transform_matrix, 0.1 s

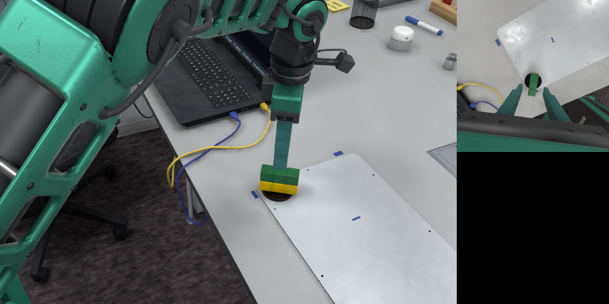R 450 617 107, 0 0 -100, 20 -98 0, 55. Camera 600 -19 667, -28 70 -66, 93 38 0
matrix: 0.980 0.197 -0.004 0.450 0.197 -0.980 0.001 0.617 -0.004 -0.002 -1.000 0.107; gripper: 0.055

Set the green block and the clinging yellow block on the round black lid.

matrix: 0.980 0.197 -0.002 0.450 0.197 -0.980 -0.002 0.617 -0.003 0.001 -1.000 0.132
